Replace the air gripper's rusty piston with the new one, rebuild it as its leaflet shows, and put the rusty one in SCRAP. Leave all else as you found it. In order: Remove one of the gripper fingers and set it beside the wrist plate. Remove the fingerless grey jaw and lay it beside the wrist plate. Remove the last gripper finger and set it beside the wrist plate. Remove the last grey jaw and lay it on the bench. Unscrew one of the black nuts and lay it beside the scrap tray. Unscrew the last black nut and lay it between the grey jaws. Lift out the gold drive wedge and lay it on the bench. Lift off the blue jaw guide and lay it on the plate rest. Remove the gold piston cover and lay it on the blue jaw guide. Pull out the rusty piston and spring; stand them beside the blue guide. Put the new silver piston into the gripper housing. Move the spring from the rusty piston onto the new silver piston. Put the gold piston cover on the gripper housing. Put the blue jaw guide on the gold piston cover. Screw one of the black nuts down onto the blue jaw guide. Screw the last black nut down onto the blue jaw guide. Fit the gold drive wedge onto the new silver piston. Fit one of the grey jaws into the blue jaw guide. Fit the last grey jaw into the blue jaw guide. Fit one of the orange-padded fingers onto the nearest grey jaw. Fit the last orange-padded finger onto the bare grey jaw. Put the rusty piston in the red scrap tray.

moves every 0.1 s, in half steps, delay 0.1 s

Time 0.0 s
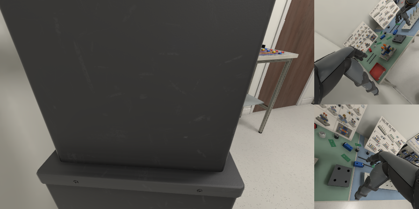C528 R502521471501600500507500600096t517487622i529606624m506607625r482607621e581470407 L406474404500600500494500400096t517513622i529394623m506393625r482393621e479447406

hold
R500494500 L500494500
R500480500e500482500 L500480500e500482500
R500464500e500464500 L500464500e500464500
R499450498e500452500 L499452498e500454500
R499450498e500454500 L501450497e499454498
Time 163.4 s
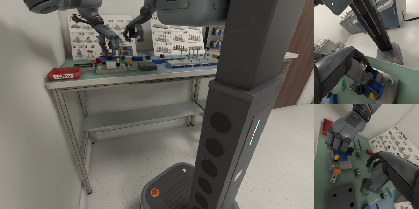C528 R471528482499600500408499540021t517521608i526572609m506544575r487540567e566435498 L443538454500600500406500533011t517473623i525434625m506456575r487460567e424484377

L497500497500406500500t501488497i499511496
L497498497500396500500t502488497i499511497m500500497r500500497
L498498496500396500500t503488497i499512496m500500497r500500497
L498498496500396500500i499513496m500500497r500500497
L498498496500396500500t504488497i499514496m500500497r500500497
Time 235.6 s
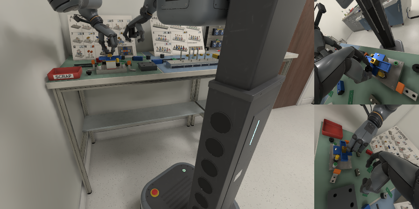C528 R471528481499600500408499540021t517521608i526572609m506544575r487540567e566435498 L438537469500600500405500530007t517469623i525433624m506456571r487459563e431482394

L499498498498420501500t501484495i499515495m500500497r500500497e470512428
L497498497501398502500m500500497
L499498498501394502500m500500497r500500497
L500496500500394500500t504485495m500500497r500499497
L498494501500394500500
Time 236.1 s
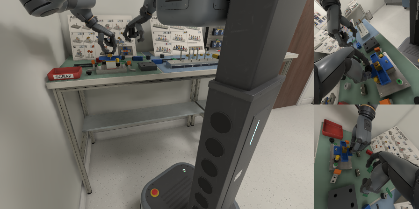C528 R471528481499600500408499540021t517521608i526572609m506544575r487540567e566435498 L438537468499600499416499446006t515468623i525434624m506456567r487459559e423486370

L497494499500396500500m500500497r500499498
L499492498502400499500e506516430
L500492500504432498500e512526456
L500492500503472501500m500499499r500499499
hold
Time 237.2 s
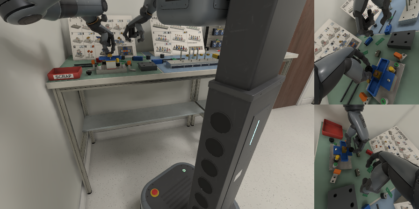C528 R471528481499600500408499540021t517521608i526572609m506544575r487540567e566435498 L438537468500600500469500405007t516469623i525434624m506455563r486457556e424490356

L498502501500540500500t500501500i500499500
L499502503500580500500t500501500i500499500
L500502504500602500500t500502500i500499500
L502502504499606498500
L503500501499608498500
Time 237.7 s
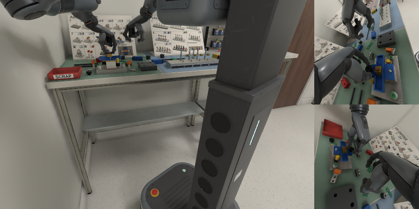C528 R471528481499600500408499540021t517521608i526572609m506544575r487540567e566435498 L437537469499600501429500430011t516470623i526431625m506455563r486457556e423487365

L504500500499610498500t501499500i500499500m500501511r500502510
L506500500499610498500i500502500m500501512
L504500500497602499500t501494499i499507499m500500508r500501507
L504500498498568501500t501488497i499513497m500499499r500500499
L502498499498524501500t502484495i499517495m500500497
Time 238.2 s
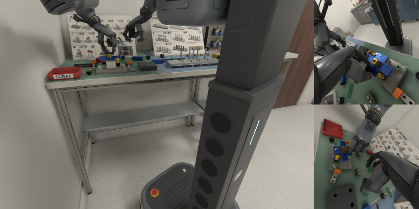C528 R471528481499600500408499540021t517521608i526572609m506544575r487540567e566435498 L438537469500600501403500525009t517469623i525432625m506456574r487459565e431483393

L501498497498468501500m500500497r500500497
L498500496500420500500t502484495i499517495m500500497r500500497
L498498496500398500500m500500497e468518401
L498496496500394500500m500500497r500500497
L498496496500394500500m500500497
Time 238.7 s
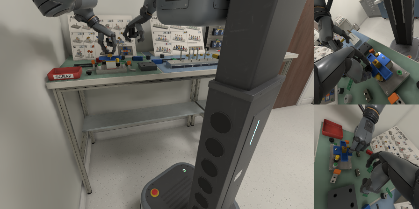C528 R471528481499600500408499540021t517521608i526572609m506544575r487540567e566435498 L438537469499600500404499473007t515468623i525434625m506456568r487459561e425486376

L498496496500394500500t505484495m500500497r500499497
L498496496500394500500
L500496496502400499500m500499498r500499498e508522430
L503496497502434499500
L502500499502472499500
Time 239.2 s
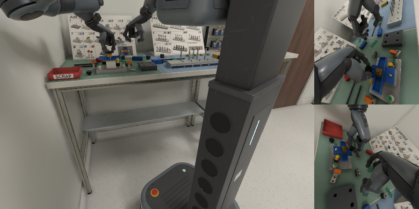C528 R471528481499600500408499540021t517521608i526572609m506544575r487540567e566435498 L438536468500600500464500407007t515468623i525434625m506456564r487458557e424490356

hold
Lt505489497i499511497m500500499r500499499
Lt504494499i499506498
hold
hold
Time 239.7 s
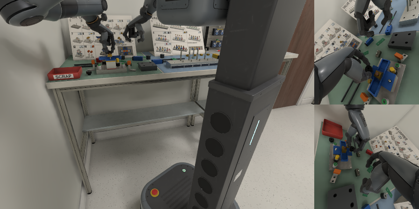C528 R471528481499600500408499540021t517521608i526572609m506544575r487540567e566435498 L437536468500600500469500405008t517469623i525433625m506455563r486457556e424490356

hold
hold
L500488500
L501478502
L500478511500496500500
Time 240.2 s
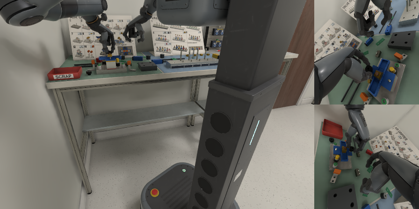C528 R471528481499600500408499540021t517521608i526572609m506544575r487540567e566435498 L437534468500600500469500405009t517469623i525433624m506455563r486457556e424490356

L499490524500490500500
L499510544498480501500t501491498
L497530562498474501500i499508498
L497554566500472500500t502490497i499509498
L498568559503474501500t503489497i499511497
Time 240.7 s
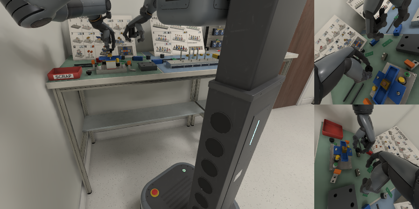C528 R471528481499600500408499540021t517521608i526572609m506544575r487540567e566435498 L437536479500600499484499401008t516469623i525433624m506455563r486457556e427494367

L498570548501478502500t503487496i499513496
L499562539501482502500t503486496i499515496
L499548524503488501500t503484495i499516495
L499538509i499517495
L499526503t503483495
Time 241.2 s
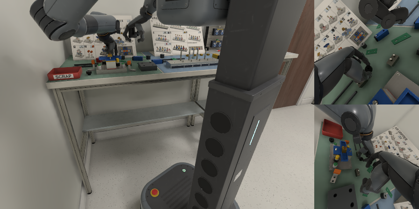C528 R471528481499600500408499540021t517521608i526572609m506544575r487540567e566435498 L437551489500600500500500400007t517468623i525433625m506455563r486457556e433501375

L500518500
hold
hold
hold
L500502500
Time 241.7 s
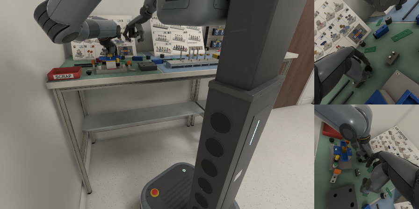C528 R471528481499600500408499540021t517521608i526572609m506544575r487540567e566435498 L437555490500600500500500400007t516468623i525434625m506455563r486457556e434502375

hold
Lt502491498i499509498
Lt500501500i500501500
Li500499500
Lt500501500i500499500
Lt500501500i500498500
Lt500502500i500497500
Lt501511500i501493500m500501504r500501504
Lt501510500i500495500m500500506r500503506
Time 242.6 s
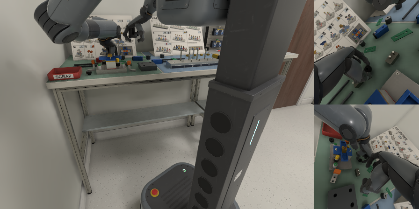C528 R471528481499600500408499540021t517521608i526572609m506544575r487540567e566435498 L437555489500600500500500400014t515473623i526428625m506455564r486457557e434502375

Lt501507500i500498500m500500506r500503507
Li500502500m500500506r500501506
L500494500i500502500m500500505r500500505
L500484500m500501505
L500466500m500500503
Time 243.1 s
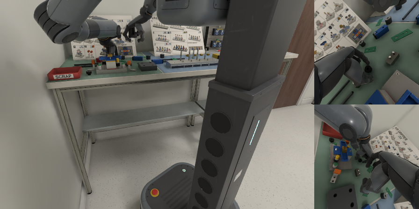C528 R471528481499600500408499540021t517521608i526572609m506544575r487540567e566435498 L437554490500600500500500400022t516480623i526427625m506456573r487460566e433502375

L500446500
L500438500
L502442499
L500454500
L500470500
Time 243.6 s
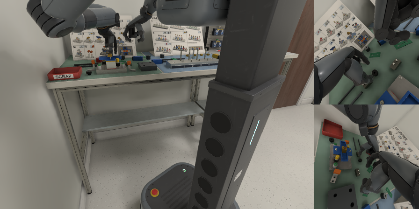C528 R471528481499600500408499540021t517521608i526572609m506544575r487540567e566435498 L437541489500600501500501400022t516480623i526427625m506456575r487460566e431498375

L500482500
hold
L500498500
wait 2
Lt501501500i500498500
Lt500508501i501490501m500499511
Lt500519501i502482501m500488532
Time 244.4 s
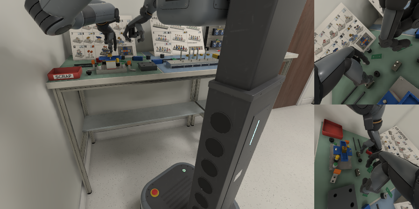C528 R471528481499600500408499540021t517521608i526572609m506544575r487540567e566435498 L437538489500600500500500400023t517480623i526426625m506456575r487460566e430497375

Lt500528499i503473499m500458546
Lt501525497i502476497m500445537
Lm500451516
Lm500473502
Lm500488499
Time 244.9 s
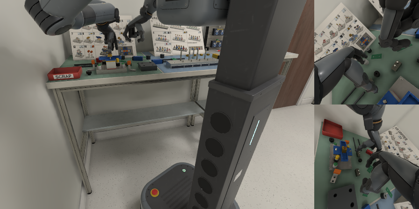C528 R471528481499600500408499540021t517521608i526572609m506544575r487540567e566435498 L437538489500600500500500400094t517510622i529395624m506405625r487460566e430497375

hold
hold
hold
L501498497t500498501i500501501m500501500
L501490493500498500500t500487502i499511501m500507500
L502480484500496500500t500481502i498517501m500512500
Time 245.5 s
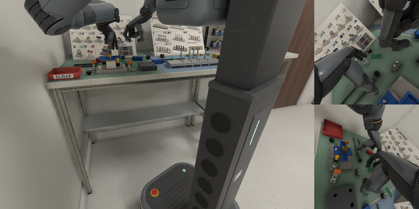C528 R471528481499600500408499540021t517521608i526572609m506544575r487540567e566435498 L437537489500600500500500400096t517512622i529394623m506393624r487460566e430497375

L506472467500490500500m500512500
L509472453498486501500t499488500i499511500m500512500
L510478450498486501500t499488500i499512500m500512500
L510486450499486498500t500485500i499513500m500512500
L510496442499484498500t500487500i499512500m500512500
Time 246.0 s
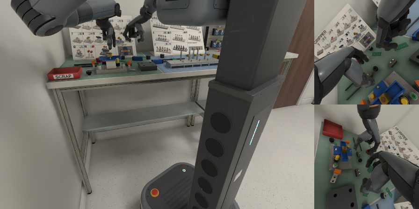C528 R471528481499600500408499540021t517521608i526572609m506544575r487540567e566435498 L439531478500600500512500401051t517485624i527420624m506415624r487460566e428497364

L513502432498480501500i500505500m500512500
L514504434498480501500t500499500i500504500m500511500
L511506443500484500500t500499500i500504500m500505500
L507506458500488500500t500501500i500501500m500499500
L505506474498492501500t501494499i500502500m500501500r500500499
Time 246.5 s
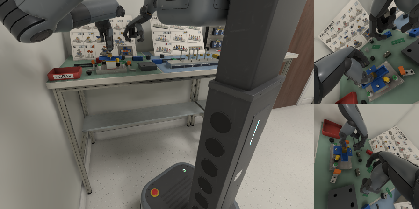C528 R471528481499600500408499540021t517521608i526572609m506544575r487540567e566435498 L441532462500600501528501404034t517478624i526429624m506427625r487460566e429499350

L502504488t500499500m500502500r500500501
L501502497t500495499i500503500m500503499r500500499
Lt500501500i500501500m500502500r500500501
Lm500501500
Li500499500
hold
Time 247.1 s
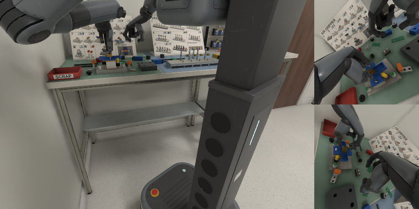C528 R471528481499600500408499540021t517521608i526572609m506544575r487540567e566435498 L442533461500600500529500404031t517477623i526429624m506430624r487460567e430499349

Lt500501500
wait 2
L499512498
L499524498499498498500
L499526498
L499522498
hold
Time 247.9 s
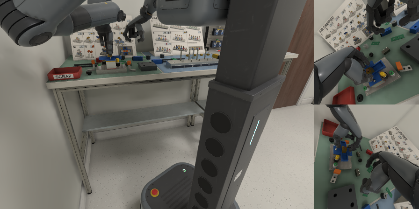C528 R471528481499600500408499540021t517521608i526572609m506544575r487540567e566435498 L441537460500600499530499405031t517477623i526429624m506430624r487460567e431501348

L502504499
hold
Lt500496500i500504500m500504500
hold
Lt500496500i500504500m500505500
Lt500496500i500504500m500505500
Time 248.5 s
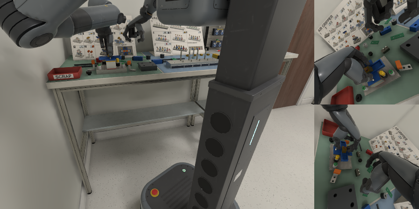C528 R471528481499600500408499540021t517521608i526572609m506544575r487540567e566435498 L441538460500600499530499405024t517474623i525433624m506433624r487460567e431501348

Li500504500m500505500
Lt500497500i500504500m500499500
Lt500497500
Lt500497500i500499500
Lt500496500i500499500
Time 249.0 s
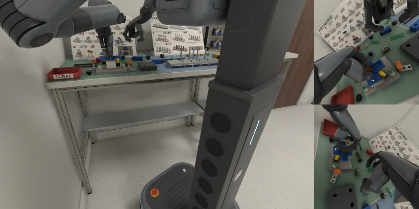C528 R471528481499600500408499540021t517521608i526572609m506544575r487540567e566435498 L441538460500600499530499405018t517469623i525436625m506434625r487460567e431501348

Lt500496500
Lt500501500i500502500m500501500
Lt501492497i499507498m500505498r500500498
Lt501484495i499511497m500509497r500500497
Lt502479492i499512496m500511496
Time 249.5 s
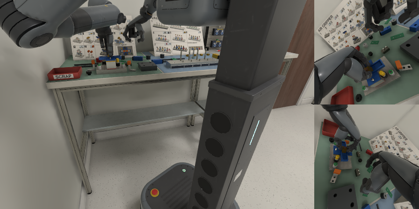C528 R471528481499600500408499540021t517521608i526572609m506544575r487540567e566435498 L441538460500600499530499405014t517467623i525436625m506435624r487460565e431501348

Li499512496r500500497
Lt503479492i499513496m500510496r500500497
L500496500t503479492m500511496r500500497
L500492500t503478492r500500497
L500488500t503478491i499514495r500500497
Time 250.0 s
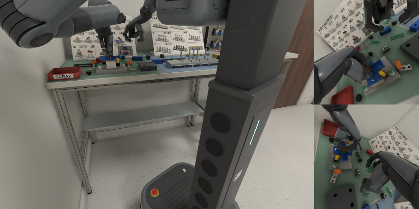C528 R471528481499600500408499540021t517521608i526572609m506544575r487540567e566435498 L441537460500600499530499405013t517466623i525437625m506436624r487460561e431501348

L500490500t503477491
L499494498r500499498
hold
hold
Lm500511495r500499499
